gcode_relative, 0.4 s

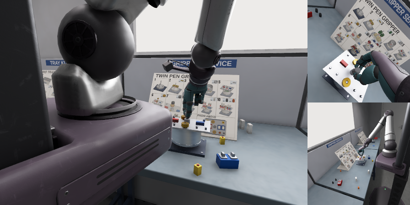R 433 5 135, -2 5 -100, 86 51 1, 13, tips 16 34 124, 24 62 125, 7 61 125, -10 42 56, -22 41 51. Base. Camera -107 -240 311, 78 58 -23, 60 -80 1

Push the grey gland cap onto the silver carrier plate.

G91 G1 X-0.5 Y0.2 Z-4.5 A0.0 B0.0 C0.0 S0.0
